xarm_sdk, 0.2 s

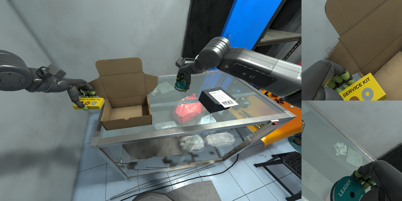R 635 -82 114, 0 0 -100, 93 36 0, 62, tips 15 13 124, 20 94 127, 4 86 125, -12 87 122, -28 89 109. L 449 321 135, -2 -18 -98, -100 -2 2, 44, tips 15 -14 125, 21 -74 125, 4 -73 125, -13 -72 122, -28 -71 109. Base. Head 8 32. Camera 184 14 426, 71 12 -69, 14 -99 -3
right.set_servo_cartesian([635.0, -82.4, 114.3, 179.9, -0.3, 111.1])
right.set_gripper_position(549)
right.move_thumb(15.2, 13.0, 124.3)
right.move_index(20.2, 93.8, 127.1)
right.move_middle(3.9, 86.3, 125.4)
right.move_ring(-12.3, 87.5, 121.6)
right.move_little(-27.6, 89.1, 108.9)
left.set_servo_cartesian([449.2, 321.1, 135.0, 178.6, -10.6, -88.4])
left.set_gripper_position(393)
left.move_thumb(15.4, -14.4, 124.7)
left.move_index(20.5, -74.2, 125.1)
left.move_middle(4.3, -73.2, 125.3)
left.move_ring(-12.8, -72.1, 121.6)
left.move_little(-27.8, -70.9, 109.3)
base.move(0.0, 0.0, 0.0)
head.move(8.0, 32.0)

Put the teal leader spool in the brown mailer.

right.set_servo_cartesian([626.0, -82.4, 117.2, 179.9, -0.3, 111.4])
right.set_gripper_position(419)
right.move_thumb(14.6, 25.7, 123.2)
right.move_index(20.1, 92.3, 127.3)
right.move_middle(3.8, 76.3, 124.0)
right.move_ring(-12.4, 87.3, 121.6)
right.move_little(-27.6, 89.2, 108.9)
left.set_servo_cartesian([461.1, 284.9, 133.5, 178.7, -10.6, -83.5])
left.set_gripper_position(263)
left.move_thumb(14.8, -32.5, 121.7)
left.move_index(21.1, -65.4, 124.0)
left.move_middle(3.9, -66.2, 123.8)
left.move_ring(-12.6, -70.4, 121.4)
left.move_little(-27.7, -70.4, 109.3)
base.move(0.0, 0.1, 0.0)
